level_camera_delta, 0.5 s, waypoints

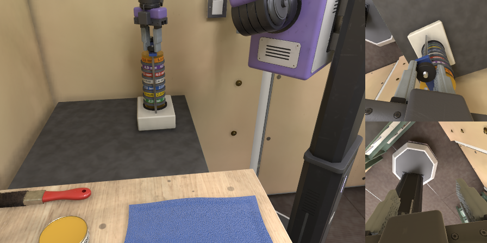R 218 213 1066, 0 100 0, 37 0 93, 94. L -102 251 945, 0 100 0, -90 0 44, 31. Base. Camera 1339, 0 49 87, 100 1 0

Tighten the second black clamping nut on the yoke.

R499500500500500500500 L499500500500650499489 B500500500
